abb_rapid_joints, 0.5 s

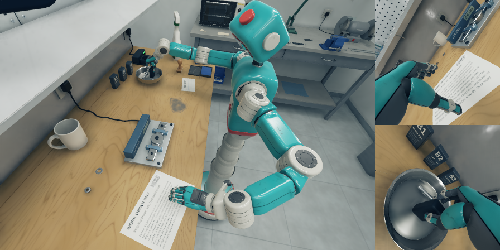R joints 80 28 -55 48 46 -69 25, 515 -214 1041, 0 -1 -100, 98 -18 0, 13, tips 10 18 82, 16 41 83, 4 41 83, -6 26 38, -14 26 35. L joints 100 125 -100 91 140 -51 -68, 209 439 1052, 39 -9 -92, -90 19 -40, 63, tips 10 8 81, 14 -70 82, 2 -70 83, -9 -70 80, -18 -69 68. Torso joints 430. Camera 201 623 1550, 7 -68 -73, -98 -17 6
T_ROB_R: MoveAbsJ [80.0,28.1,-55.2,48.5,46.4,-68.8,24.9], vmax, fine, tool0;
T_ROB_R: g_MoveTo 13.1;
T_ROB_R: Set_thumb [10.1,17.7,82.2];
T_ROB_R: Set_index [15.6,40.6,82.9];
T_ROB_R: Set_middle [4.0,40.9,82.7];
T_ROB_R: Set_ring [-6.3,26.2,38.1];
T_ROB_R: Set_little [-14.2,25.9,34.7];
T_ROB_L: MoveAbsJ [100.4,125.4,-99.7,91.4,139.7,-50.5,-67.8], vmax, fine, tool0;
T_ROB_L: g_MoveTo 63.4;
T_ROB_L: Set_thumb [10.3,7.9,81.3];
T_ROB_L: Set_index [13.6,-69.7,82.0];
T_ROB_L: Set_middle [2.3,-69.9,82.8];
T_ROB_L: Set_ring [-8.5,-70.3,80.4];
T_ROB_L: Set_little [-18.2,-68.7,67.5];
Set_torso [429.6];

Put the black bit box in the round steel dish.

T_ROB_R: MoveAbsJ [79.4,28.1,-55.3,48.8,46.2,-68.3,25.2], vmax, fine, tool0;
T_ROB_R: g_MoveTo 26.6;
T_ROB_R: Set_thumb [9.8,7.8,82.0];
T_ROB_R: Set_index [16.0,51.6,82.6];
T_ROB_R: Set_middle [4.3,51.4,82.5];
T_ROB_R: Set_ring [-6.4,26.3,38.5];
T_ROB_R: Set_little [-13.9,25.9,35.5];
T_ROB_L: MoveAbsJ [100.4,125.5,-99.7,91.5,139.7,-50.5,-67.8], vmax, fine, tool0;
T_ROB_L: Set_thumb [10.4,8.0,81.2];
T_ROB_L: Set_index [13.6,-69.5,81.6];
T_ROB_L: Set_middle [2.3,-70.0,82.8];
T_ROB_L: Set_ring [-8.5,-70.2,80.4];
T_ROB_L: Set_little [-18.0,-69.0,67.5];
